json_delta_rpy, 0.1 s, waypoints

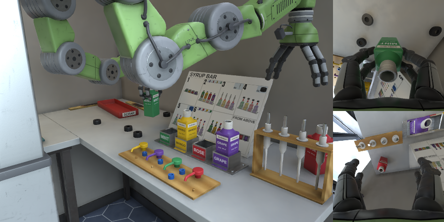R 568 -304 1101, 0 0 -100, 16 99 0, 126, tips 18 -74 147, 18 74 147, -18 74 147, -18 -74 147. L 541 340 961, 1 1 -100, 96 29 2, 50, tips 18 33 146, 18 -33 146, -18 -33 146, -18 33 146. Base. Camera -190 -641 1220, 62 74 -27, 76 -65 -3

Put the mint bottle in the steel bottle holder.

{"right": {"position": {"x": 0.1, "y": 0.7, "z": 0.3}, "rotation": {"roll": 0.0, "pitch": -0.1, "yaw": 0.0}}, "left": {"position": {"x": -5.4, "y": -31.4, "z": 3.3}, "rotation": {"roll": -0.4, "pitch": 0.7, "yaw": -4.9}, "grip": 0.28, "thumb": {"thumb_x": 0.0, "thumb_y": -18.2, "thumb_z": -5.0}, "index": {"index_x": 0.0, "index_y": 26.0, "index_z": -8.0}, "middle": {"middle_x": 0.0, "middle_y": 27.1, "middle_z": -8.0}, "ring": {"ring_x": 0.0, "ring_y": -26.1, "ring_z": -8.0}}, "base": {"forward": 0.3, "left": -0.3, "turn_left": 0.0}}
